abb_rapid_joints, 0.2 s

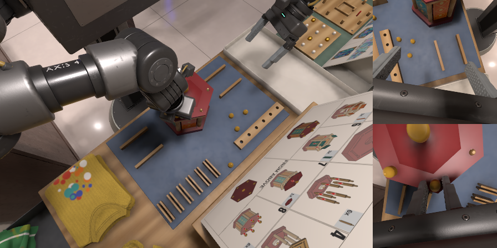R joints 107 14 -107 107 -63 17 65, 463 -51 173, -9 17 -98, 87 50 0, 25. L joints 108 51 -107 102 -62 37 31, 493 251 230, -15 -54 -83, -89 45 -13, 110. Torso joints 728. Base. Camera 666 -186 703, -28 23 -93, 67 74 -1
T_ROB_R: MoveAbsJ [106.6,14.1,-107.0,106.9,-62.8,16.5,64.6], vmax, fine, tool0;
T_ROB_R: g_MoveTo 25.4;
T_ROB_L: MoveAbsJ [108.0,50.9,-106.6,102.4,-61.8,37.3,31.1], vmax, fine, tool0;
T_ROB_L: g_MoveTo 109.9;
Set_torso [728.1];
Set_base [0.0,0.0,0.0];

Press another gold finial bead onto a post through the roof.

T_ROB_R: MoveAbsJ [106.7,14.1,-107.0,106.9,-62.9,16.6,64.6], vmax, fine, tool0;
T_ROB_R: g_MoveTo 0.4;
